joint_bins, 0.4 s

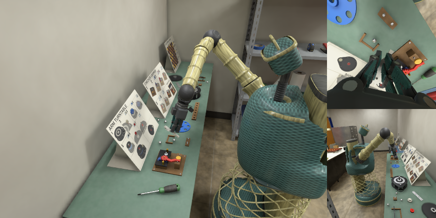R joints 132 18 68 121 -71 -57 65, 555 131 127, 22 17 -96, -49 87 4, 12. Torso joints 407. Base. Camera 286 1078 885, 28 -80 -53, -95 -32 -2

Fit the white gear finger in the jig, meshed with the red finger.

100 86 141 59 213 58 105 0 128 128 128 128
